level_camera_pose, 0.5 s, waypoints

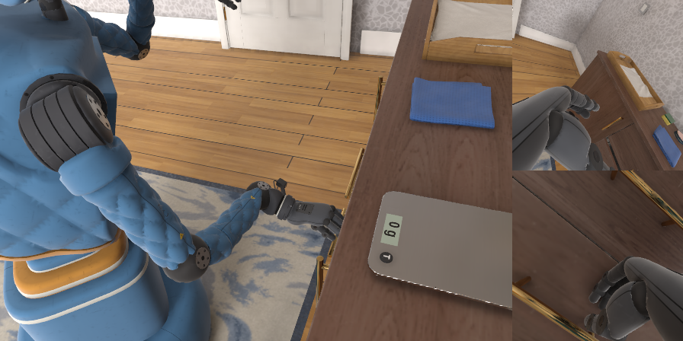R 129 832 676, 52 83 -20, 77 -56 -31, 16, tips 17 30 124, 25 63 125, 6 62 124, -14 64 121. L -116 344 1061, 65 35 -68, -60 -31 -74, 96, tips 17 13 122, 29 -106 124, 6 -107 125, -18 -107 121. Camera 950, -6 66 75, 100 9 0
R532708419552583480577444469016t500500500i500500500m500500500r500500500 L471586515565535432440469426096t500500500i500500500m500500500r500500500

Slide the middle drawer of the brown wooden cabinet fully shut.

R541708416552583480577444470021i500500501m500510503r500499500
